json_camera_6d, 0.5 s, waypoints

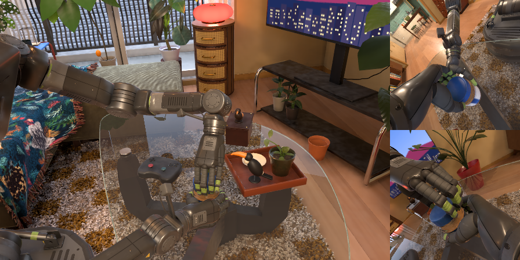R 34 189 896, 8 -19 98, 100 -2 -9, 72, tips 15 2 124, 21 89 125, 4 89 126, -13 88 122, -27 91 109. L 30 145 872, 6 86 51, 28 -50 82, 68, tips 14 -5 125, 21 -89 126, 4 -88 126, -12 -83 122, -27 -90 109. Camera 680, -6 -86 -51
{"right": {"position": [0.034, 0.189, 0.896], "rotation": [-0.039, -0.981, -0.190, 0.996, -0.023, -0.088], "gripper": 0.072, "thumb": [0.015, 0.002, 0.124], "index": [0.021, 0.089, 0.125], "middle": [0.004, 0.089, 0.126], "ring": [-0.013, 0.088, 0.122], "little": [-0.027, 0.091, 0.109]}, "left": {"position": [0.030, 0.145, 0.872], "rotation": [-0.958, -0.092, 0.271, 0.279, -0.503, 0.818], "gripper": 0.068, "thumb": [0.014, -0.005, 0.125], "index": [0.021, -0.089, 0.126], "middle": [0.004, -0.088, 0.126], "ring": [-0.012, -0.083, 0.122], "little": [-0.027, -0.090, 0.109]}}

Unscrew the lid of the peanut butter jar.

{"right": {"position": [0.034, 0.190, 0.896], "rotation": [-0.038, -0.981, -0.190, 0.996, -0.022, -0.087], "gripper": 0.054, "thumb": [0.019, 0.054, 0.113], "index": [0.020, 0.061, 0.123], "middle": [0.004, 0.075, 0.124], "ring": [-0.013, 0.082, 0.122], "little": [-0.027, 0.086, 0.110]}, "left": {"position": [0.031, 0.143, 0.873], "rotation": [-0.833, 0.322, -0.449, -0.550, -0.398, 0.734], "gripper": 0.048, "thumb": [0.022, -0.056, 0.111], "index": [0.020, -0.061, 0.122], "middle": [0.004, -0.072, 0.122], "ring": [-0.012, -0.082, 0.122], "little": [-0.027, -0.084, 0.110]}}
